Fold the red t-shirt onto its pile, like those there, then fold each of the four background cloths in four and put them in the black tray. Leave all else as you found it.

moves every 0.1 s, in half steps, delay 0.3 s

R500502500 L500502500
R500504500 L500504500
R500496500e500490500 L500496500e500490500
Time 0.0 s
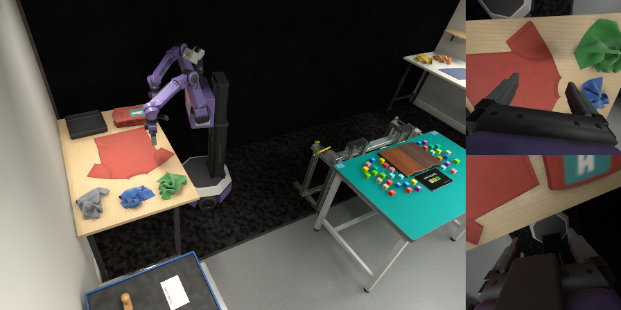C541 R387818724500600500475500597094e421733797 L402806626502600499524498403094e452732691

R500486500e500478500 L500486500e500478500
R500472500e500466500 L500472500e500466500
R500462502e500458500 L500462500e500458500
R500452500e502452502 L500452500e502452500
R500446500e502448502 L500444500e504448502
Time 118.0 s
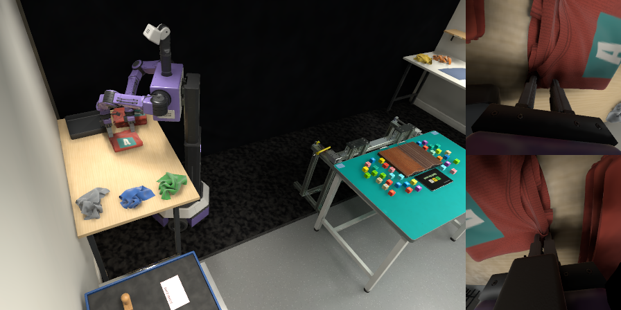C541 R346858701506599485460516590008e346773790 L310853683520592467544462419029e342754645

L505516488
L505516486
L507516484
L507516484
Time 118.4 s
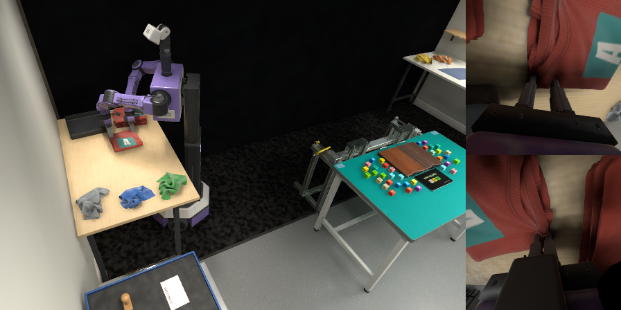C541 R346858701506599485460517590008e346773790 L310853683519592467544462419030e342753645

hold
hold
hold
L502520492498500498490
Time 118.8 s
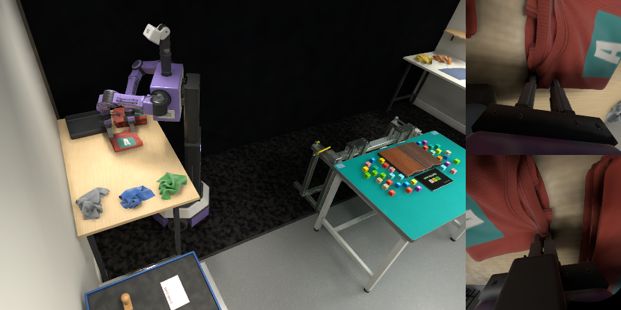C541 R346858701506599485460517590008e346773790 L311853681519593468544462419030e342753643

L502522492498500498490
L502522492498500500490
L502518494498500500490
L502518496498500500492
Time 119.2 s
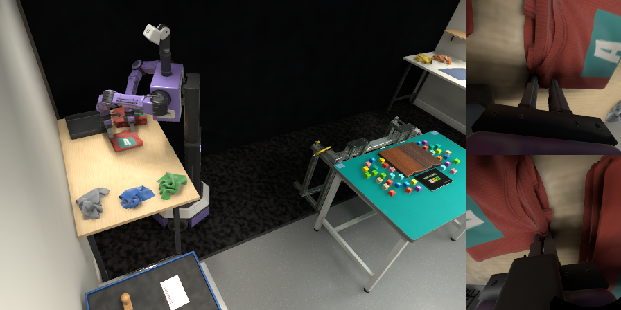C541 R346858701506599484460517590008e346773790 L311853681520593468544462419020e342753643

L500516496498500500494
hold
hold
hold
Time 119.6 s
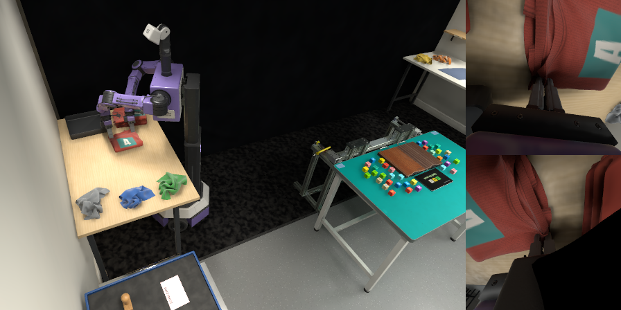C541 R346858701506599485460517590008e346773790 L312854680520592467544462419006e342753643

R500500500 L500504498504502502500
R500488500e500496500 L500492498510502504500e497470476
R500478498e496486500 L500480498514500507500
R502474496e494482498 L502472498514500509490
R504472496e494480500 L502470498514500509500
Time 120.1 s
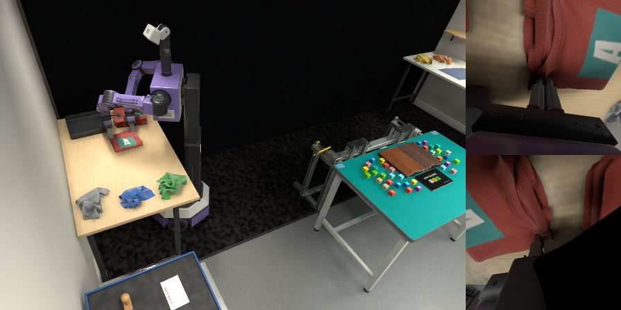C541 R346857701506599485461517590008e346772790 L312853680519593468544462418006e342752642

R502474498e496484498 L502472498514500507500
R502484500e500492502 L502482498
hold
R500504500
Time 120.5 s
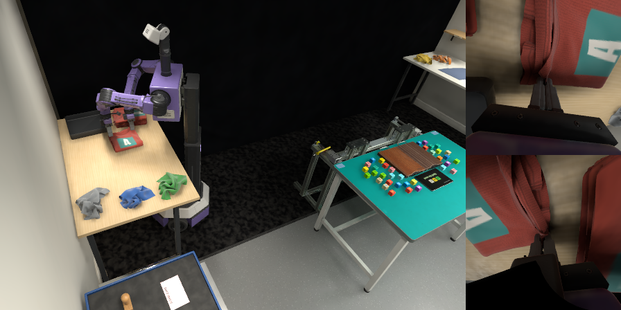C541 R346852700506599485461516591008e345769790 L312847680514596475545472416005e341744635

hold
hold
hold
hold
